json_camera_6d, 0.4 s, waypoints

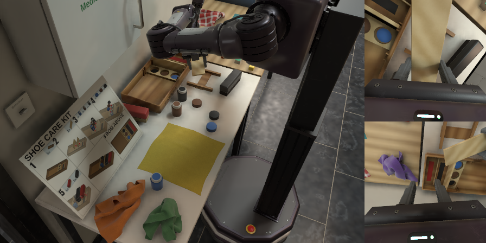R 65 -489 1473, -13 64 76, -23 73 -65, 40. L 70 -254 1444, 19 54 82, 98 -13 -14, 57. Base. Camera 1781, 0 -67 -74
{"right": {"position": [0.065, -0.489, 1.473], "rotation": [0.965, 0.255, -0.053, -0.228, 0.728, -0.646], "gripper": 0.040}, "left": {"position": [0.070, -0.254, 1.444], "rotation": [-0.033, -0.834, 0.551, 0.982, -0.130, -0.137], "gripper": 0.057}, "base": [0.000, 0.000, 0.000]}

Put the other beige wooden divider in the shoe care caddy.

{"right": {"position": [0.065, -0.471, 1.452], "rotation": [0.960, 0.272, -0.061, -0.245, 0.720, -0.649], "gripper": 0.040}, "left": {"position": [0.072, -0.257, 1.439], "rotation": [-0.205, -0.867, 0.454, 0.927, -0.322, -0.195], "gripper": 0.052}, "base": [0.000, 0.000, 0.000]}
